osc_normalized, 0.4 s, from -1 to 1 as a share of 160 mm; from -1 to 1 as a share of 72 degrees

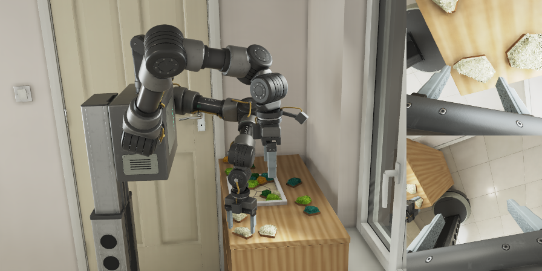R 449 -447 433, 0 0 -100, 0 -100 0, 110. L 376 -60 36, 0 0 -100, 89 -46 0, 81. Base. Camera 344 -1633 895, -6 95 -30, 100 4 -5

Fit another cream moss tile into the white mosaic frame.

[0.000, 0.000, 0.000, 0.000, 0.000, 0.000, -1.00, 0.002, 0.003, -0.040, 0.001, 0.001, 0.006, -0.47, 0.000, 0.000, 0.000]
